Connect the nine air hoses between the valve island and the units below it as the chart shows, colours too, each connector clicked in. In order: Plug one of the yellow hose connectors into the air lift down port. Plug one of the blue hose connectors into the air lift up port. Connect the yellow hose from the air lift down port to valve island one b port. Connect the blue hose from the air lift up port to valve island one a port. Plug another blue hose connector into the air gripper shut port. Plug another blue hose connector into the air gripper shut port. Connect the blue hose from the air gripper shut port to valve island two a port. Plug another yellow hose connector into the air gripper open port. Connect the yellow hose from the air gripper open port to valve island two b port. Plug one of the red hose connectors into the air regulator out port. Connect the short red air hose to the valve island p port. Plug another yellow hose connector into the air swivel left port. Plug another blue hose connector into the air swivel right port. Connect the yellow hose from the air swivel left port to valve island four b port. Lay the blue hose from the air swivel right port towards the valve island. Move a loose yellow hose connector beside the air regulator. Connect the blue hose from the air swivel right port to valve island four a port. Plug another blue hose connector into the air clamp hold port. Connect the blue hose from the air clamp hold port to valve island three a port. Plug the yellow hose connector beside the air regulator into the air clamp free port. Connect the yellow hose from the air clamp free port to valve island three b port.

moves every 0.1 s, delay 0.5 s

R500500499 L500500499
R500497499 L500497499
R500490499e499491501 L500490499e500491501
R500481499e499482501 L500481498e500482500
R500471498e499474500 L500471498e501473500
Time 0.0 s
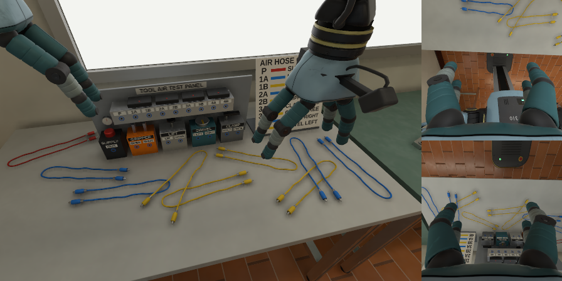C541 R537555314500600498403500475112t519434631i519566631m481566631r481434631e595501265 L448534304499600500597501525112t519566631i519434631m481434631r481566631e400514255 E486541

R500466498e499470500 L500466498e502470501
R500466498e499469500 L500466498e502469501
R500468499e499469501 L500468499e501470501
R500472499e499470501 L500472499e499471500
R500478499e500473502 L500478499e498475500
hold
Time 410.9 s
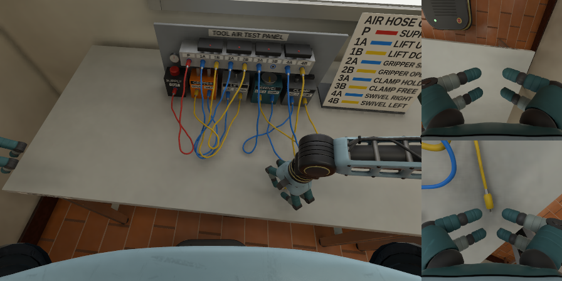C559 R555647297503600502551500414029t519478608i519523608m481518609r481482608e619559273 L387606296501600500400501500028t519522609i519478609m481478609r481522609e375552221 E500560

hold
R501504500
hold
hold
R501511504500490500500t500505500i500495500m500495500r500505500
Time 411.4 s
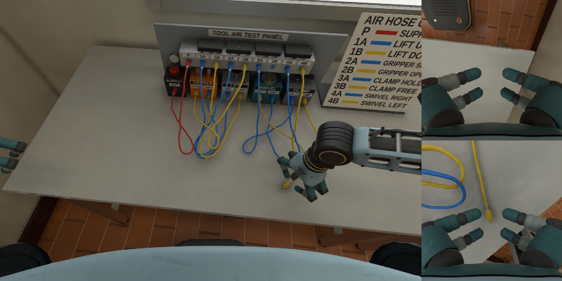C559 R563645302502600501551500414028t519478609i519522609m481522609r481479609e622557267 L387606297501600500400501500028t519522609i519478609m481478609r481522609e375552221 E500560

R501521509500481500500
R501528509500481500500t500505500e490507517
R500527507500487500500t500505500i500495500m500495500r500505500e491507515
R500522502t500505500i500495500m500495500r500505500e493506511
R500517500t500505500r500505500e495506507
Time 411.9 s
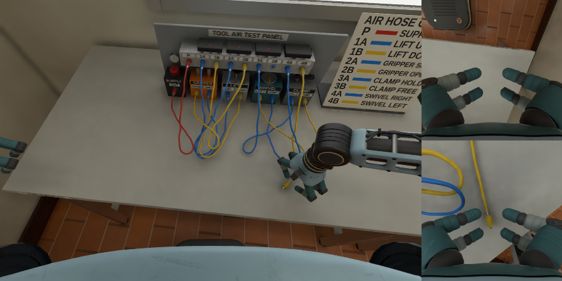C559 R564647302503600502551500414028t519478609i519522609m481522609r481479609e622558268 L387606296501600500400501500028t519522609i519478609m481478609r481522609e375552221 E500560

R500511499t500505500i500495500m500495500r500505500e497504504
R501509498t500504501i500496501m500501501r500499501e498502503
Rt500504501i500496501
Rt500504501i500496501
Rt500504501i500496501
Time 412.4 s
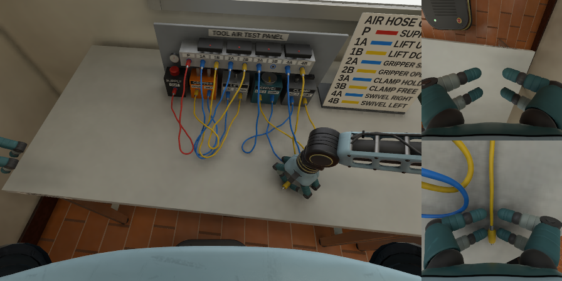C559 R564656305503600501566499425012t519487609i519515609m481514609r481486608e619560272 L387606296501600500400501500028t519522609i519478609m481478609r481522609e375552221 E500560

R502507498t500501500i500498499m500499500r500501500
R502504498t500504497i500492495m500492496r500507496
R502500498t500507494i500487491m500487492r500513492
R502493498t500509494i500486490m500486491r500514491
R501485499
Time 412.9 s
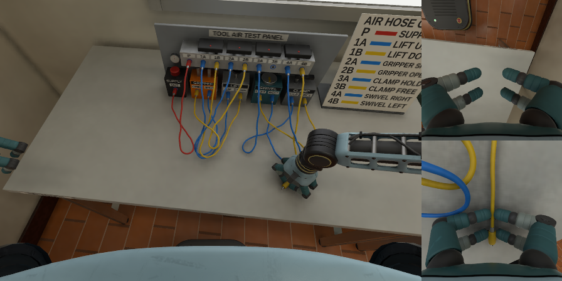C559 R564657306502600502566500425002t519492608i519510608m481514607r481487607e619560274 L387607297501600500400501500028t519522609i519478609m481478609r481522609e376552221 E500560

R501475499
R500470498
R500470498
R500473499
R501482500
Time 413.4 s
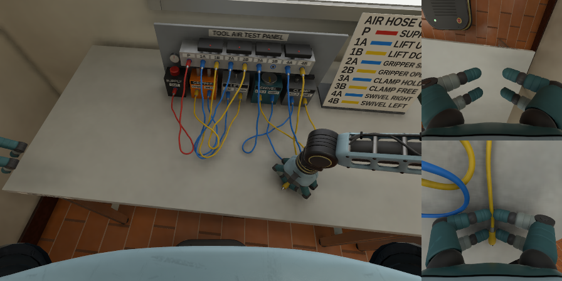C559 R564656305503600502566500425000t519493607i519509607m481512607r481489607e618560273 L387606296501600500400501500028t519522609i519478609m481478609r481522609e375552221 E500560

R501490499
R500496499
hold
hold
hold
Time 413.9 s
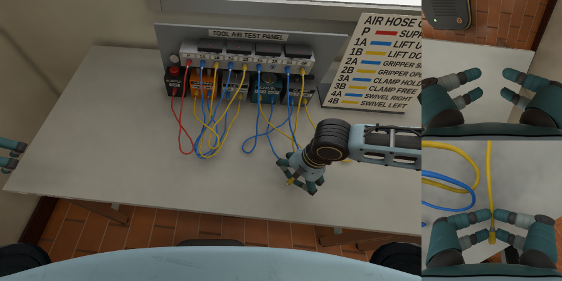C559 R564646305502600502566500425000t519493608i519509607m481512607r481489607e621557270 L387606296501600500400501500028t519522609i519478609m481478609r481522609e375552221 E500560

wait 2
R500491500500508500500
R498482500500516500500
R496472501500527500500
R494466502500534501500
R492463503500538501500
R492462504500540501500
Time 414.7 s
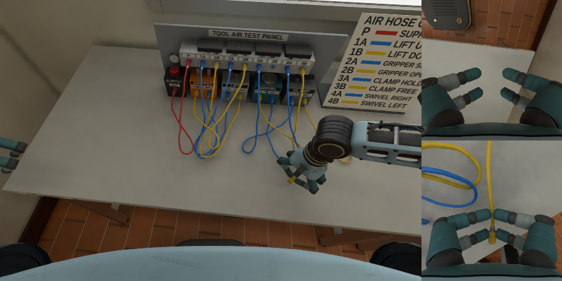C559 R563644305503600502566500425000t519493608i519509607m481512607r481489607e621556269 L387606296501600500400501500028t519522609i519478609m481478609r481522609e375552221 E500560

R492461504499541500500
R492461505499542500500
R491462508500542501500e497488508
R491466514500541501500e495488511
R490472526500541501500e490489519
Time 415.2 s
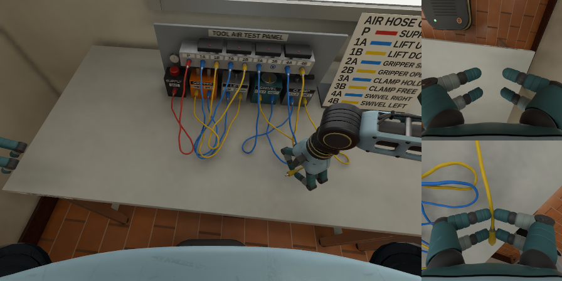C559 R562635306502600501538500408000t519493608i519509608m481512607r481489607e622554267 L387606296501600500400501500028t519522609i519478609m481478609r481522609e375552221 E500560

R489479538500541501500e484492528
R488482549500542501500e481492532
R488484555500542501500
R489484559501542501500
R490485561501541500500
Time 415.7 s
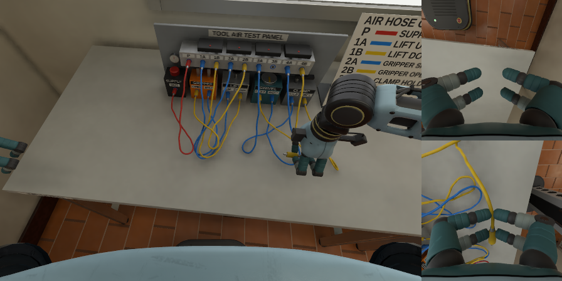C559 R558620308502600500484500401000t519493608i519509608m481512607r481489607e622551269 L387607296501600500400501500028t519522609i519478609m481478609r481522609e375552221 E500560

R490485562501541500500
R489485563502541500500e465494534
R489487562502541500500e462494533
R490491560502541500500e460495531
R492498552502540500500
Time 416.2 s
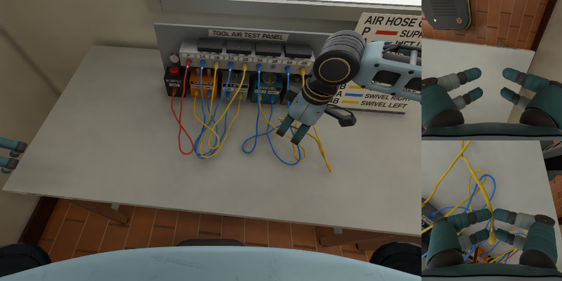C559 R554613325500600498435499424000t519493608i519509608m481512607r481489607e614547280 L387606296501600500400501500028t519522609i519478609m481478609r481522609e375552221 E500560

R494506543502537500500
R496517529503530500500
R498526519503522500500
R500523513502514499500
R502515511
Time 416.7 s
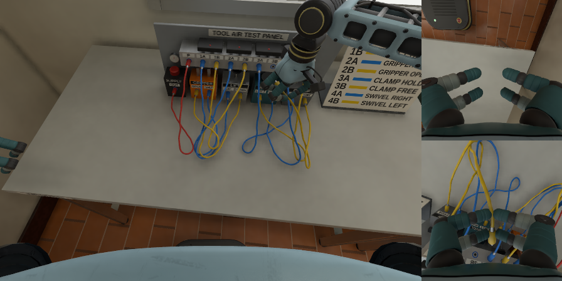C559 R549607349500600498405499469000t519493608i519509608m481512607r481489607e601545294 L387606296501600500400501500028t519522609i519478609m481478609r481522609e375552220 E500560

R502506509501503500500
R502502507
R502501504
hold
hold
